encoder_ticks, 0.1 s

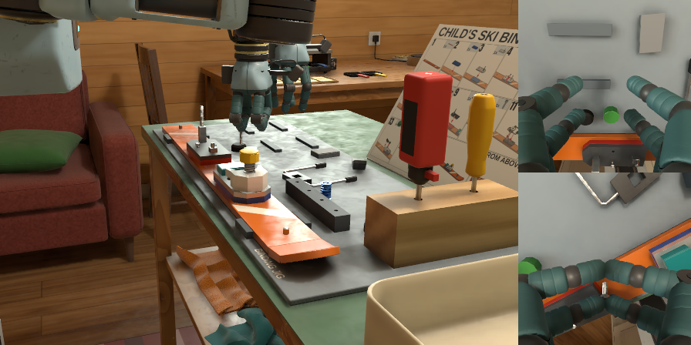R joints 84 18 -92 99 -97 89 23, 412 -23 900, 0 0 -100, -51 -86 1, 0, tips 18 -5 108, 19 6 108, -19 8 110, -19 -7 110. L joints 89 30 -92 82 -90 86 -38, 534 99 929, 0 0 -100, 0 -100 0, 39, tips 19 28 131, 19 -28 131, -19 -28 131, -19 28 131. Torso joints 680. Base. Camera 89 -955 1140, 32 90 -30, 94 -34 0
2999,2252,1003,3179,945,3058,2305,0,18,-5,108,19,6,108,-19,8,110,-19,-7,110,3056,2386,1002,2981,1021,3028,1619,39,19,28,131,19,-28,131,-19,-28,131,-19,28,131,680,0,0,2048

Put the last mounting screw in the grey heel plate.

2986,2097,1014,3097,937,3069,2661,0,18,-2,106,19,2,105,-19,2,106,-19,-2,106,3056,2386,1002,2981,1021,3028,1619,40,19,28,131,19,-29,131,-19,-28,131,-19,28,131,679,0,0,2048
